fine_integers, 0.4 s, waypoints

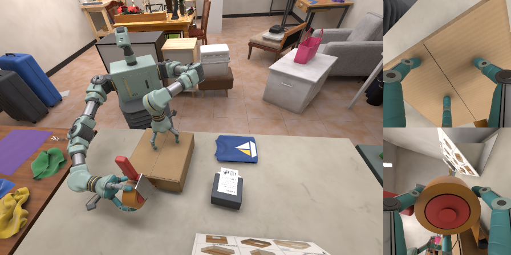R 789 -118 962, 53 85 0, -21 13 -97, 100, tips 0 -57 146, 51 29 147, -51 29 146. L 544 47 919, 0 0 -100, 53 85 0, 110, tips 0 63 146, 55 -32 147, -54 -32 147. Base. Camera 1132 22 1561, -68 20 -71, 34 94 -7
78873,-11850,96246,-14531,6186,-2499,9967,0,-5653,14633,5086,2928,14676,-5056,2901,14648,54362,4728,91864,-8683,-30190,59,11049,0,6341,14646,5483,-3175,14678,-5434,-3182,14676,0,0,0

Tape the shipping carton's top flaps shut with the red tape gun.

78615,-11607,95607,-14525,6198,-2493,8494,0,-2725,14167,1475,447,13876,-1462,309,13749,54348,4805,91140,-8702,-30201,12,9549,0,6141,14747,4899,-2879,14809,-5161,-3173,14690,-3,-9,1
